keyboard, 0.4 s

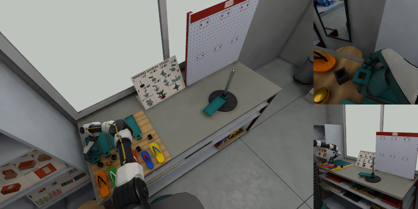R -550 995 330, 25 85 -46, -87 0 -49, 39, tips 15 17 125, 24 72 126, 6 70 126, -10 40 66, -21 39 60. Base. Camera 1025, -10 79 60, 99 12 0

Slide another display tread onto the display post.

> a15 r32 w5 i10 l6 x19 thumb 3 30 -8 index -2 -14 -4 middle 0 -10 -5 ring 0 0 -2 little 1 0 -3
